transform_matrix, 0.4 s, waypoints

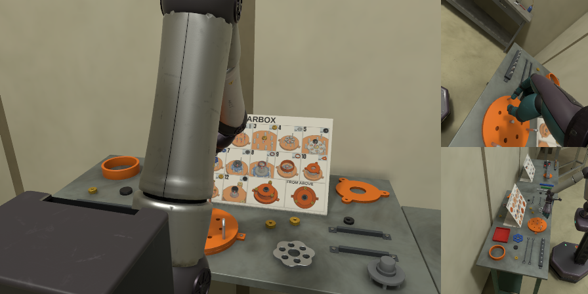R 437 129 161, 0 0 -100, 1 100 0, 5, tips 15 32 124, 16 61 125, 6 44 74, -10 40 66, -22 39 59. Base. Camera -259 -172 586, 89 26 -36, 28 -96 -1
matrix: -1.000 0.015 -0.005 0.437 0.015 1.000 -0.002 0.129 0.005 -0.002 -1.000 0.161; gripper: 0.005; thumb: 0.015 0.032 0.124; index: 0.016 0.061 0.125; middle: 0.006 0.044 0.074; ring: -0.010 0.040 0.066; little: -0.022 0.039 0.059
base: 0.000 0.000 0.000

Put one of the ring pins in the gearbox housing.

matrix: -0.851 -0.525 0.002 0.437 -0.525 0.851 0.005 0.268 -0.004 0.003 -1.000 0.115; gripper: 0.010; thumb: 0.014 0.029 0.125; index: 0.015 0.065 0.126; middle: 0.006 0.044 0.075; ring: -0.010 0.040 0.067; little: -0.021 0.039 0.060
